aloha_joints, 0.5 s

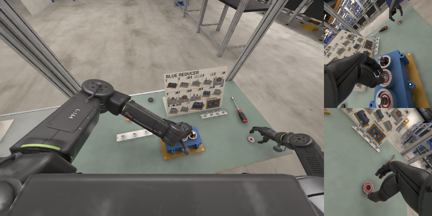R joints -28 51 25 78 87 -49 -52, 343 -566 912, 0 0 -100, 98 21 0, 48, tips 12 8 104, 20 69 106, 5 70 105, -8 33 56, -18 33 50. L joints 75 7 -115 117 25 -64 82, 324 -119 993, 1 0 -100, -67 74 0, 10, tips 13 -28 104, 20 -51 105, 5 -51 105, -8 -34 56, -18 -33 50. Torso joints 892. Base. Head 0 56. Camera 124 -3 1550, 56 0 -83, 0 -100 0
[1.314, 0.127, -2.002, 2.037, 0.443, -1.125, 1.437, 0.13, 0.013, -0.028, 0.104, 0.020, -0.051, 0.105, 0.005, -0.051, 0.105, -0.008, -0.034, 0.056, -0.018, -0.033, 0.050, -0.480, 0.886, 0.430, 1.367, 1.513, -0.851, -0.902, 0.60, 0.012, 0.008, 0.104, 0.020, 0.069, 0.106, 0.005, 0.070, 0.105, -0.008, 0.033, 0.056, -0.018, 0.033, 0.050, 0.892, 0.000, 0.000, 0.000, 0.000, 0.976]

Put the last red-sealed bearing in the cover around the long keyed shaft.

[1.334, 0.125, -2.000, 2.047, 0.460, -1.127, 1.443, 0.50, 0.013, -0.013, 0.104, 0.020, -0.066, 0.105, 0.005, -0.066, 0.105, -0.008, -0.034, 0.056, -0.018, -0.033, 0.050, -0.481, 0.886, 0.430, 1.367, 1.513, -0.850, -0.901, 0.60, 0.012, 0.008, 0.104, 0.020, 0.069, 0.106, 0.005, 0.070, 0.105, -0.008, 0.033, 0.056, -0.018, 0.033, 0.049, 0.892, 0.000, 0.000, 0.000, -0.002, 0.976]
